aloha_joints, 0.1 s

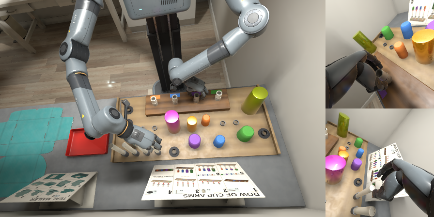R joints 50 41 -45 61 -91 58 132, 653 -106 260, 0 1 -100, 49 87 1, 40, tips 17 19 123, 26 75 125, 6 75 125, -13 40 67. L joints 65 37 -100 101 -131 94 -21, 383 132 107, 1 0 -100, -36 -93 0, 43, tips 17 -17 124, 26 -76 125, 6 -77 125, -13 -41 64. Torso joints 820. Base. Camera 848 24 948, -44 -9 -89, 8 99 -14
[1.134, 0.643, -1.753, 1.759, -2.291, 1.643, -0.369, 0.45, 0.017, -0.017, 0.124, 0.026, -0.076, 0.125, 0.006, -0.077, 0.125, -0.013, -0.041, 0.064, 0.873, 0.708, -0.781, 1.066, -1.589, 1.010, 2.310, 0.41, 0.017, 0.019, 0.123, 0.026, 0.075, 0.125, 0.006, 0.075, 0.125, -0.013, 0.040, 0.067, 0.820, 0.000, 0.000, 0.000]

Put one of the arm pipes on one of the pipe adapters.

[1.134, 0.643, -1.753, 1.760, -2.291, 1.643, -0.368, 0.44, 0.017, -0.017, 0.124, 0.027, -0.077, 0.125, 0.006, -0.076, 0.125, -0.013, -0.041, 0.067, 0.873, 0.708, -0.781, 1.066, -1.589, 1.010, 2.310, 0.41, 0.017, 0.018, 0.123, 0.026, 0.074, 0.125, 0.006, 0.075, 0.124, -0.013, 0.040, 0.068, 0.820, 0.000, 0.000, 0.000]
